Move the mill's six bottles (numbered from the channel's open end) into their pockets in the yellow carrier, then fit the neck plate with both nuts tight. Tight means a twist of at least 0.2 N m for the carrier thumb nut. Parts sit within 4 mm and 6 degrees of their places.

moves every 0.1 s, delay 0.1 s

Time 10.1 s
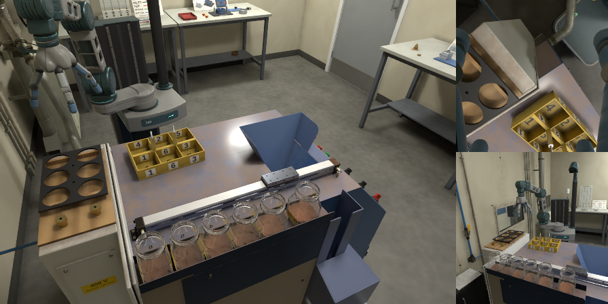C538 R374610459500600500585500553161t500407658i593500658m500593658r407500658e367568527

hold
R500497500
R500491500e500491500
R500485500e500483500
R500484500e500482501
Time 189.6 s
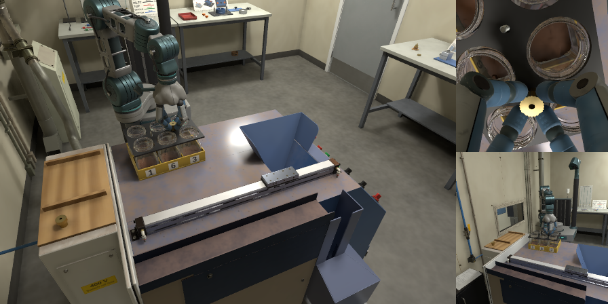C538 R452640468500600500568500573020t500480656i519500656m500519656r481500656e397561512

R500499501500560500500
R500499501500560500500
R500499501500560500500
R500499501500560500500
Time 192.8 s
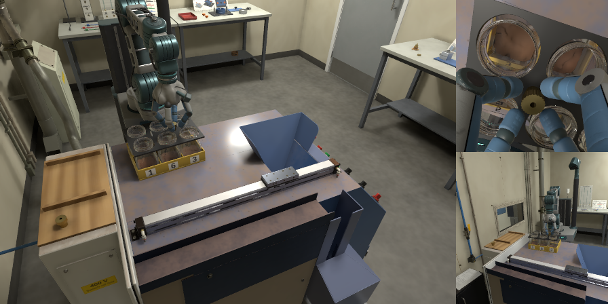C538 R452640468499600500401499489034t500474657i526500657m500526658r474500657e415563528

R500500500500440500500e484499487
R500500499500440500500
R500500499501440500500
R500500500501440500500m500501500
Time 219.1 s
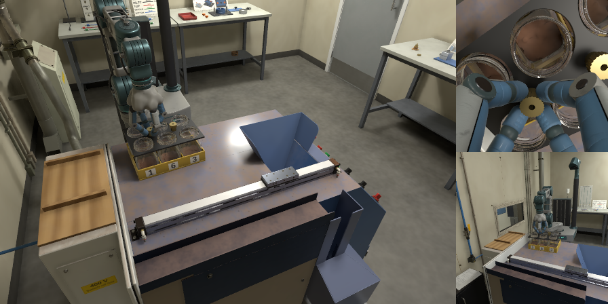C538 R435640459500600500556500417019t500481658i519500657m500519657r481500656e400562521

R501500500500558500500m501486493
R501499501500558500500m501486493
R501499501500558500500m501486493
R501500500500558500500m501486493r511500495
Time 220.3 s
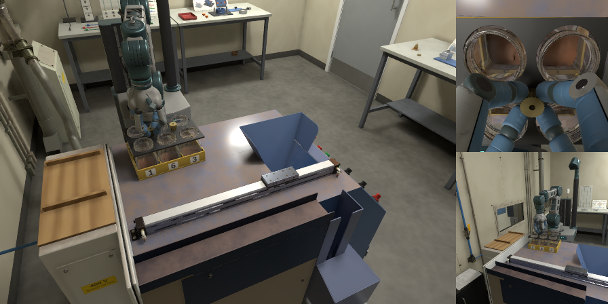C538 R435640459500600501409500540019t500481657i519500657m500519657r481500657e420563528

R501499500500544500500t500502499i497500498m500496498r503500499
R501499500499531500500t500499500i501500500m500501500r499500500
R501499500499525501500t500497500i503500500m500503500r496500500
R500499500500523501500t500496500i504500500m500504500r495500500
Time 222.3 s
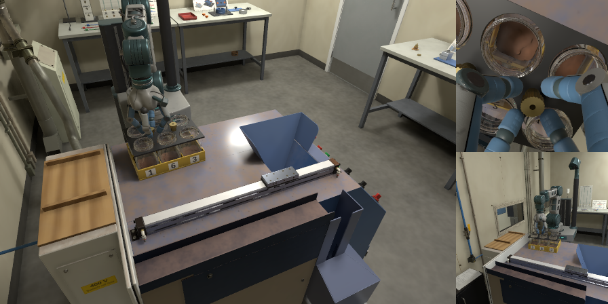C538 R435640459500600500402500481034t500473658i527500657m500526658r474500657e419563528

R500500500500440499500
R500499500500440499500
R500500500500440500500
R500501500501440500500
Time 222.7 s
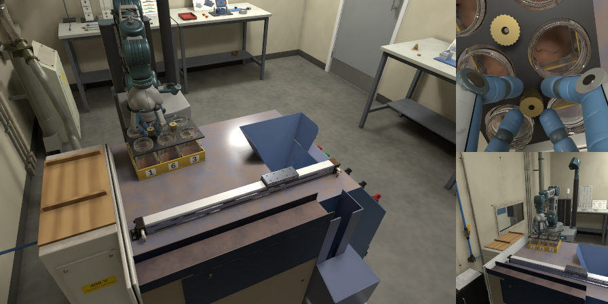C538 R435640459500600500453500412033t500474657i527500657m500526657r473500658e412563526

R500501501501440500500
R499500500500440500500
R500500500500440499500
R500500500500440499500
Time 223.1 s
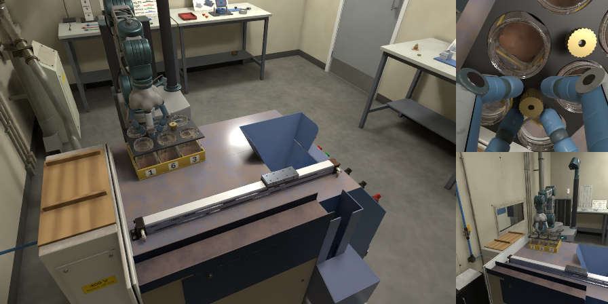C538 R435640459499600500539500408034t500473658i527500657m500526657r473500658e405562523

R500500500500440500500
R500500500500440500500
R500500499500440500500
R500500499500440500500
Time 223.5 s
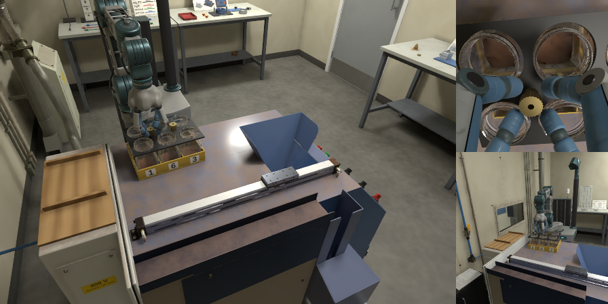C538 R435640459500600500596500473034t500473658i526500657m500526657r474500657e400562520

R500500500500441500500
R500500500500441499500
R500500500501440499500
R500500500500440500500
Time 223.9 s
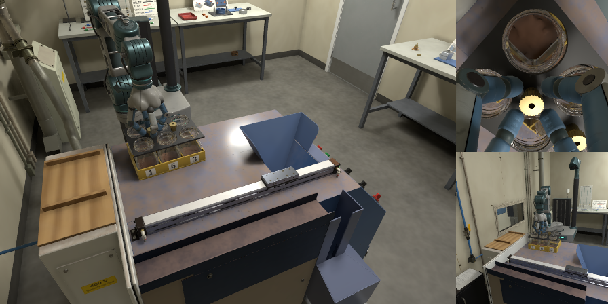C538 R435640459500600500576500565034t500473658i527500657m500526657r473500657e394561517

R500500500500440500500t500512500i489500500m500488500r512500500
R500501500500440500500
R500501500500453499500t500503499i497500499m500497499r503500499
R500500500500477499500t500502497i497500497m500497497r502500497
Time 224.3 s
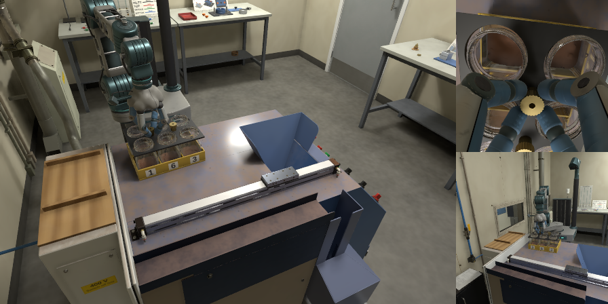C538 R435640459499600501508499600021t500480659i521500658m500520658r480500658e392561515

R500501500500494500500t500505495i491500494m500491493r508500494
Rt500507496i488500494m500488494r511500494
Ri490500495
R500499500500504500500m500490495r509500496
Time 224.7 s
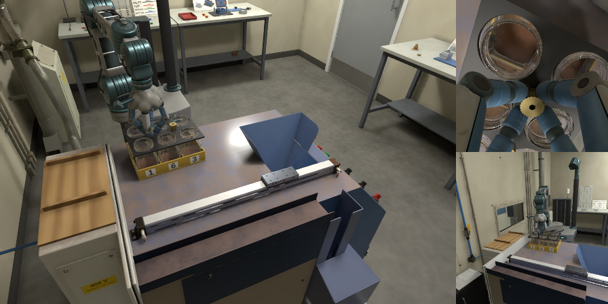C538 R435640459500600501487499599020t500481656i520500656m500519656r481500656e392561514

R500499500500525500500
R500499500500547500500
R500499500500558500500
R500499500500560501500
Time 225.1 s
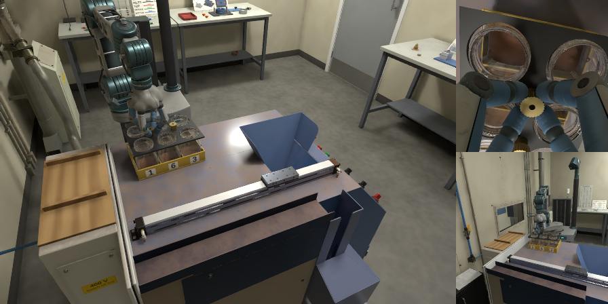C538 R435640459500600501522499598020t500481656i520500656m500519656r481500656e393561515

R500499500500560501500
R501499500500560501500
R500499500500560500500
R500499500500560500500
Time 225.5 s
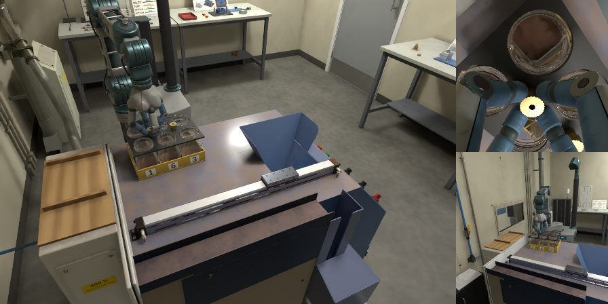C538 R435640459500600501589500545020t500480656i520500656m500519656r481500656e396561518

R500499500500560501500
R501499500500560501500
R501499500500561500500
R500499501500560500500
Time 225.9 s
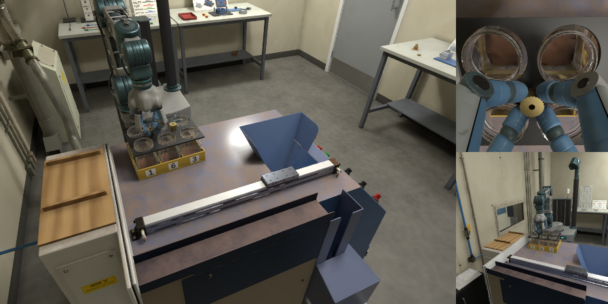C538 R435640459500600501591501459020t500480656i520500656m500519656r481500656e401562520

R501499500500560500500
R501499500500560501500
R501499500500560501500e512501506
R501499500500560500500
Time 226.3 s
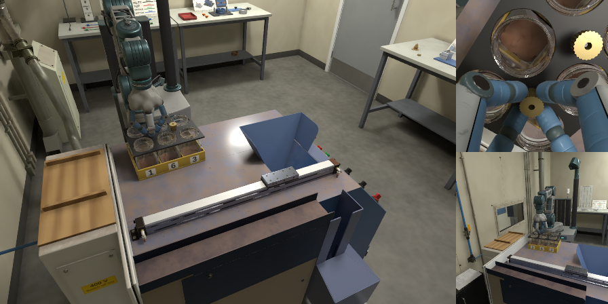C538 R435640459500600501525501403020t500480656i520500656m500519656r481500656e407562524

R500498500500560500500
R501499500500560500500
R501499500500560501500
R501498500500560501500
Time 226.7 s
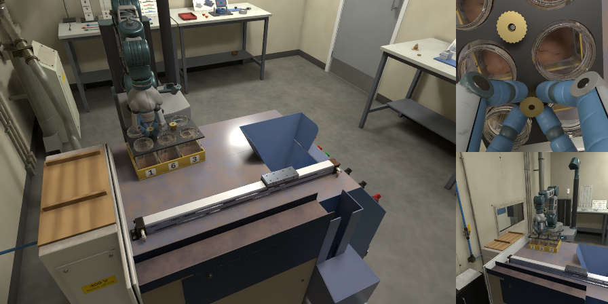C538 R435640459500600501432501426020t500480656i519500656m500519656r481500656e415563526

R501499500499560500500
R501499500499560500500
R501498500500560501500
R501499500500560501500
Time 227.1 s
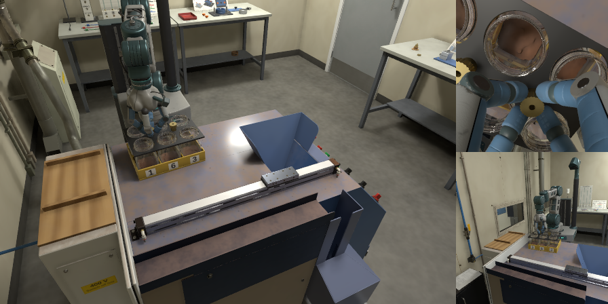C538 R435640459500600500400500495020t500481656i519500656m500519656r481500656e421563528

R501499500499560500500
R500498500499560500500t500504499i493499497m500492497r507499497
R500498500500560501500t500501500i497500499m500497499r502500499
R501498500500556501500t500499500i501500500m500501500r499500500
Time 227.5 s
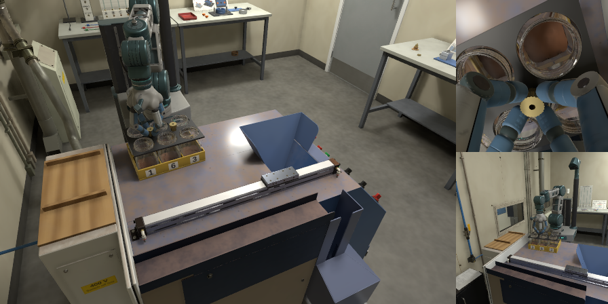C538 R435640459500600500433500574020t500481656i520500656m500519656r481500656e428562529

R501498500500535500500t500498500i502500500m500502500r498500500
R500499500500513500500t500499499
hold
R500500500r499500500
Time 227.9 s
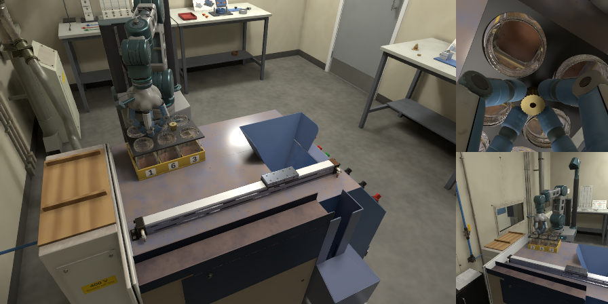C538 R435640459500600500481500598024t500478656i523500657m500522657r479500656e431562529

hold
R500500500500486500500t500498500i501500499m500502499r498500500e493501500
R500500500500463500500
R499500500500446500500
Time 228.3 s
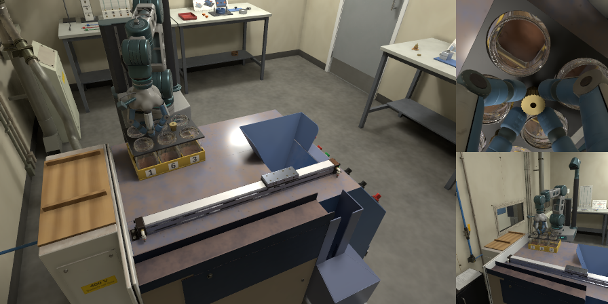C538 R435640459500600500466500594026t500478656i523500656m500523656r478500656e430562529

R500500500500441499500t500498501i501500501m500502501r498500501
R500499500500440499500t500498501i502500501m500502501r497500501
R499500500500440500500t500498501i503500501m500502501
R500500500500440500500t500498501i502500501m500502501
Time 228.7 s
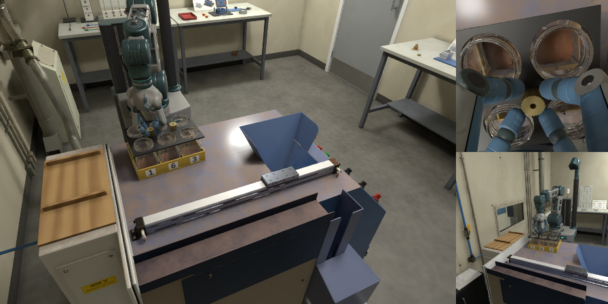C538 R435640459500600500406500535031t500475657i524500656m500525656r475500657e425562529

R500500500501440500500
R500500500501440500500r499500500e481500495
R500500500500440499500i501500500
R500500500500440499500
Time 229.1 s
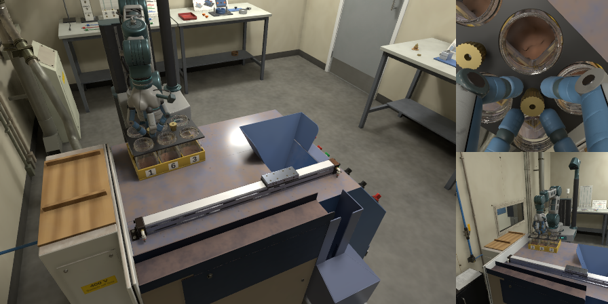C538 R435640459499600500414500450033t500474658i526500657m500526657r474500657e418563527

R500500500500440500500
R500500500501440500500
R499500500501440500500t500499500
R499500500500440499500
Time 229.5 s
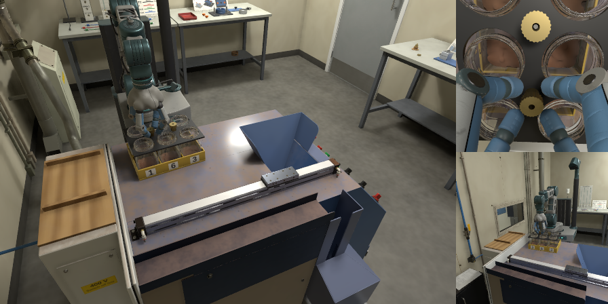C538 R435640459499600500485500401033t500474657i527500657m500526657r474500657e410563525

R500500500500440499500
R500500500500440500500
R500500499500440500500
R500500500500441500500
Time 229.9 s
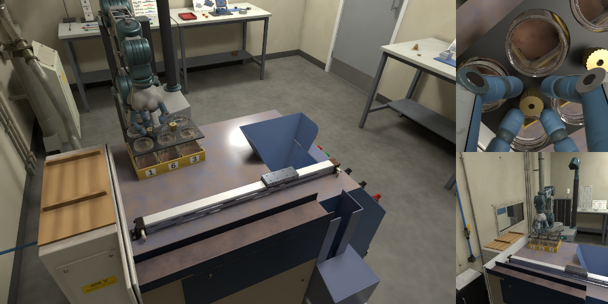C538 R435640459500600500567500426034t500473657i527500657m500526657r474500657e404563523

R500500500500441500500
R500500500500440500500
R500500500501440500500
R500500500501440500500
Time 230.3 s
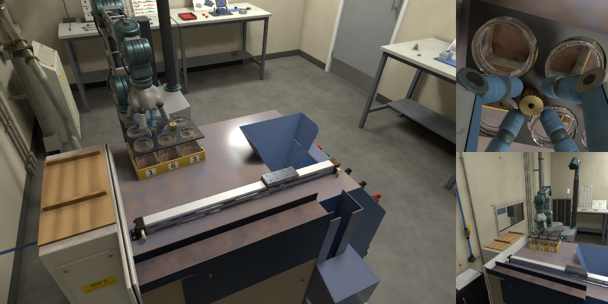C538 R435640459500600500600500505034t500473657i527500657m500526657r474500657e398562520

R500500500500440499500
R500500500500440499500
R500499500500440499500
R500500500500440500500t500512500i489500500m500489500r511500500
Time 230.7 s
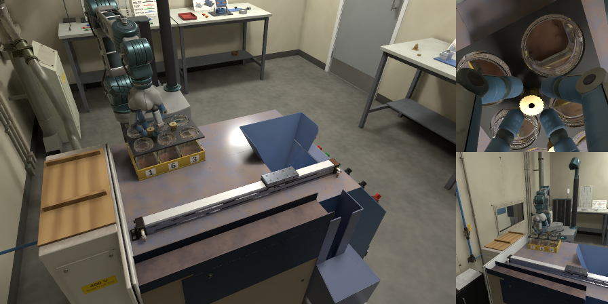C538 R435640459500600501559499581034t500473657i527500657m500526657r474500657e394561517

R500501500500440500500
R500501500500454499500t500505500i492500500m500493500r507500500
R500501500500477499500t500501498i498500498m500497498r502500498
Rt500505496i493500495m500492495r507500495
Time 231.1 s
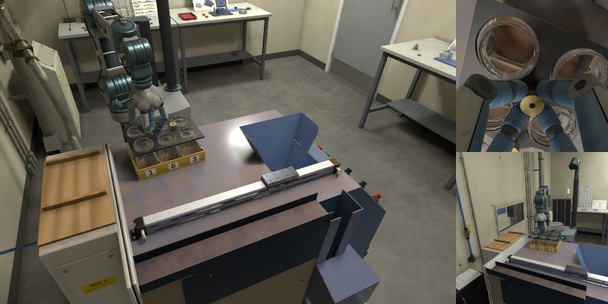C538 R435640459500600501488499599021t500480658i520500658m500520658r480500658e392561514

Rt500508495i489500493m500488493r511500493
Rt500507496m500489494
R500500500500504500500i490500495
R500500500500524500500r509500495
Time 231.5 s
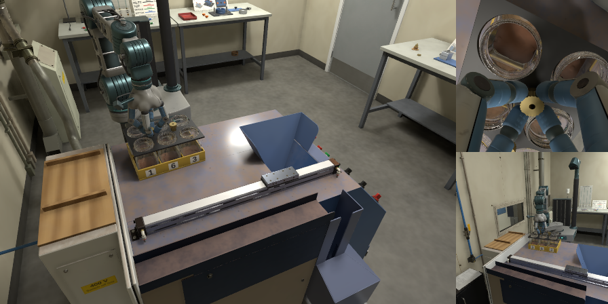C538 R435640459500600501489499599019t500481656i520500656m500519657r481500656e392561514

R500499500500547500500
R501499500500558501500
R501500500500560501500
R500499500500560501500
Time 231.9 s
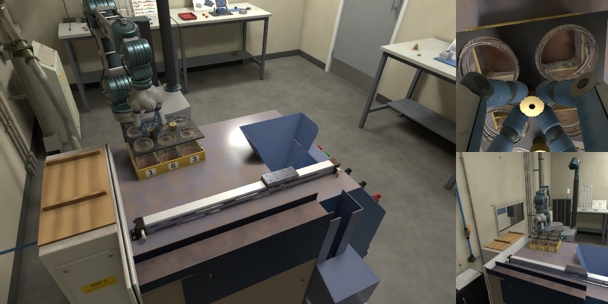C538 R435640459500600501552499585019t500480656i520500656m500519657r481500656e393561516

R500499500500560500500
R500500500500561500500
R500499500500561501500
R500499500500560501500
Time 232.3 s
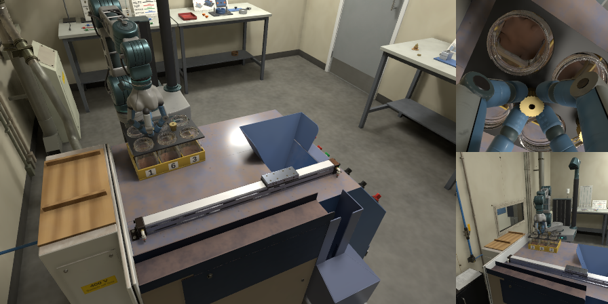C538 R435640459500600501600500501020t500480656i519500656m500519657r481500656e398562519

R500499500500560500500
R500499500500560500500
R501499500500560501500
R501499500500560501500
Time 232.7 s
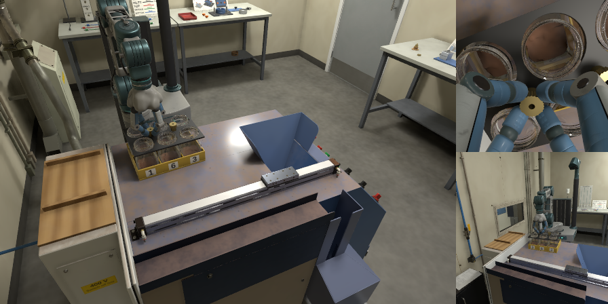C538 R435640459500600501572500431020t500480656i520500656m500519656r481500656e402562521

R500499501500560500500
R500499501500560500500
R501499500500560501500e513500505
R501499500500560501500
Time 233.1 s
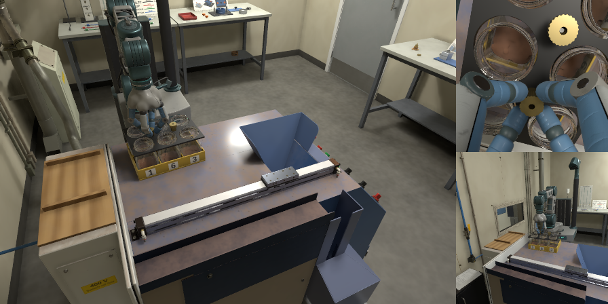C538 R435640459500600501492501400020t500480656i519500656m500519657r481500656e408563524

R501499500500560500500
R501499500500560500500
R501499500500560500500i491499495m500489494r510499495
R501499500499560501500i491499495r510499495
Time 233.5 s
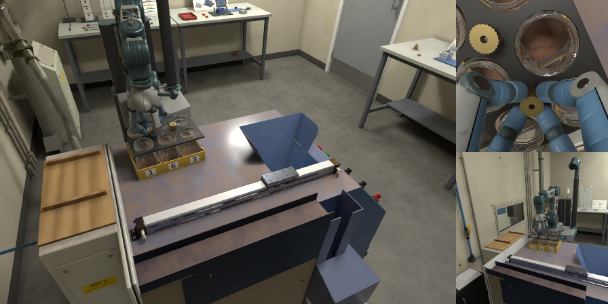C538 R435640459500600501412501453020t500481656i519500656m500519657r481500656e417563527

R501499500499560501500i491499495r510499495
R501499500500560500500i491499496r510499496
R501499500500559500500t500506498i491499496r510499496
R501499500500559501500i491499496r509499496
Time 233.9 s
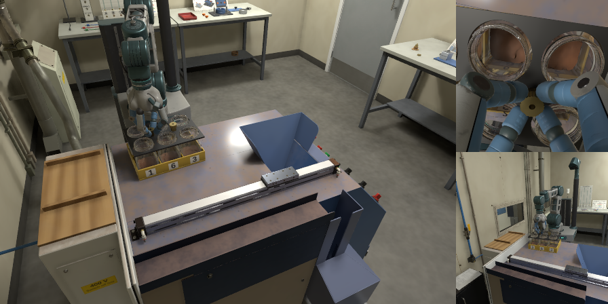C538 R435640459500600501404500528020t500481656i520500656m500519656r481500656e422562528

R501499500500560501500t500504498i493499497m500492496r507499497
R501498500500560501500t500501499i497500499m500497499r502500499
R500498500499556501500t500499500i501500500m500501500r499500500
R500498500499536500500t500498500i502500500m500502500r497500500
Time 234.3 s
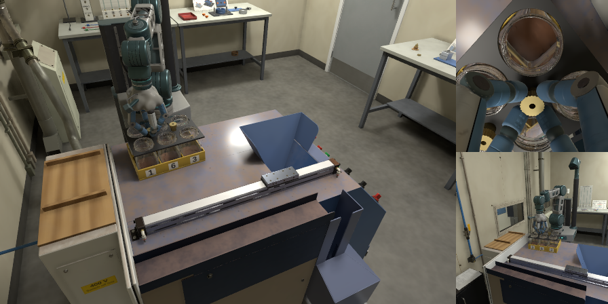C538 R435640459500600501460499592021t500480657i521500656m500520657r480500656e429562529

hold
R500500499500502500500
hold
R500500500i499500500
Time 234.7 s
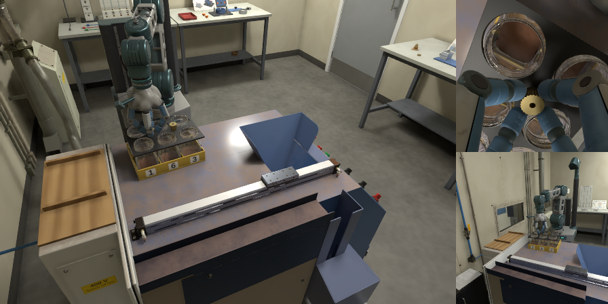C538 R435640459500600500481500598025t500478657i522500656m500522657r478500656e431562530

R500500500500486500500t500498500i501500500m500502500r499500500
R500500500500463500500e489501499
R500500500500446500500r499500500
R499500500500441500500i500500499
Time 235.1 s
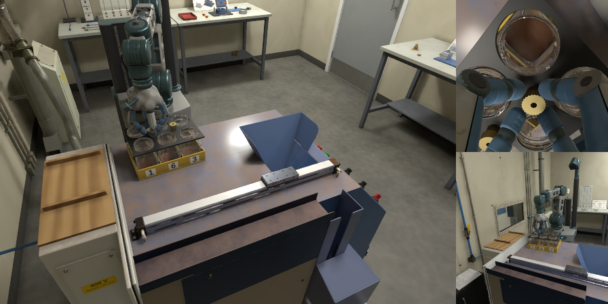C538 R435640459500600500448500585028t500476657i523500657m500523657r477500656e429562529

R500500500500440500500t500499500i501500500m500501500r498500500
R500500500501440500500t500498501i502500501m500502501r498500501
R499499500501440499500i503500501m500502501r497500501
R500499500500440499500t500498501m500502501
